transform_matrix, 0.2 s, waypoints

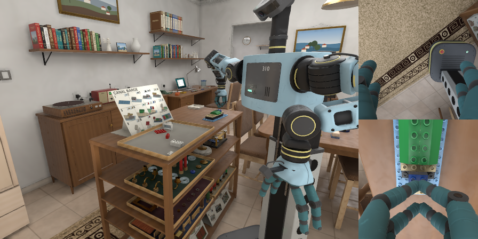R -123 -725 81, 0 0 -100, 57 -82 0, 0, tips 18 -3 130, 19 6 131, -19 6 129, -19 -3 129. L 282 343 70, 0 0 -100, 0 -100 0, 112, tips 19 66 131, 19 -66 131, -19 -66 131, -19 66 131. Base. Camera 663 667 421, -29 -92 -27, -95 31 -2
right matrix: 0.820 0.572 0.004 -0.123 0.572 -0.820 0.001 -0.725 0.004 0.001 -1.000 0.081; gripper: 0.000; thumb: 0.018 -0.003 0.130; index: 0.019 0.006 0.131; middle: -0.019 0.006 0.129; ring: -0.019 -0.003 0.129
left matrix: 1.000 0.000 0.000 0.282 0.000 -1.000 0.003 0.343 0.000 -0.003 -1.000 0.070; gripper: 0.112; thumb: 0.019 0.066 0.131; index: 0.019 -0.066 0.131; middle: -0.019 -0.066 0.131; ring: -0.019 0.066 0.131
base: 0.000 0.000 0.000

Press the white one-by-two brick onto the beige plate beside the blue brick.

right matrix: 0.705 0.709 0.005 -0.120 0.709 -0.705 0.001 -0.723 0.004 0.003 -1.000 0.088; gripper: 0.001; thumb: 0.018 0.018 0.117; index: 0.019 -0.027 0.108; middle: -0.019 -0.022 0.110; ring: -0.019 0.025 0.109
left matrix: 1.000 0.001 0.000 0.282 0.001 -1.000 0.002 0.344 0.000 -0.002 -1.000 0.069
